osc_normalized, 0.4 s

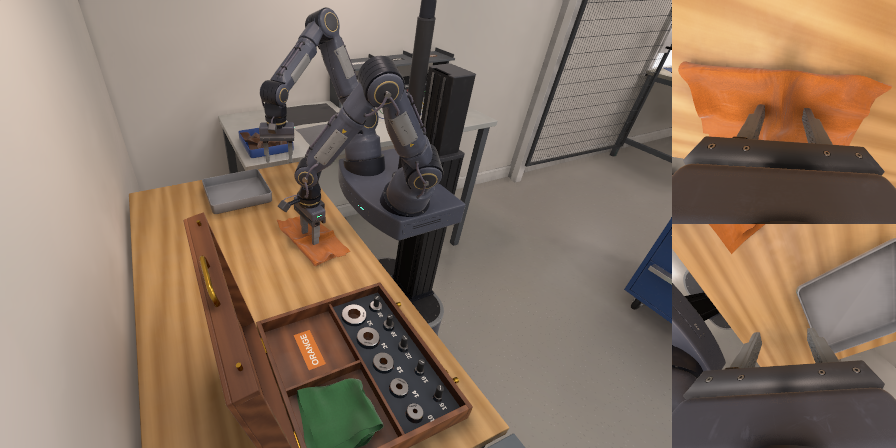R 401 -141 147, 0 0 -100, 94 -35 0, 66. L 400 139 14, 0 0 -100, 16 -99 0, 54. Base. Camera 740 1033 772, -35 -72 -60, -91 42 2

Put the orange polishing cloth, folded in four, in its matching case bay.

[0.000, 0.000, 0.000, 0.000, 0.000, 0.000, -0.20, 0.001, 0.000, 0.000, 0.000, 0.000, 0.000, 0.14, 0.000, 0.000, 0.000]
